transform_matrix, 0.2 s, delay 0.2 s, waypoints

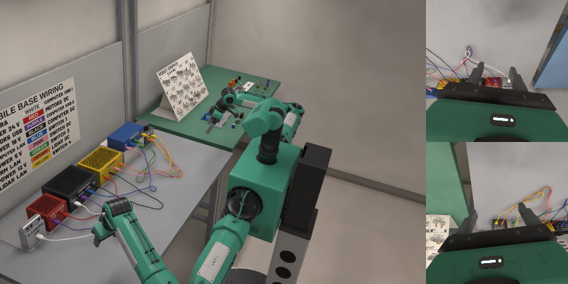R 469 -450 174, 39 13 -91, -33 94 0, 95. L 470 449 173, 38 -14 -91, 35 94 0, 59. Base. Camera -147 1189 1178, 28 -80 -53, -92 -39 9
right matrix: -0.859 -0.334 0.388 0.469 -0.306 0.943 0.134 -0.450 -0.410 -0.003 -0.912 0.174; gripper: 0.095
left matrix: -0.856 0.347 0.383 0.470 0.316 0.938 -0.144 0.449 -0.409 -0.001 -0.912 0.173; gripper: 0.059
base: 0.000 0.000 0.000

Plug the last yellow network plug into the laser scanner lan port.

done
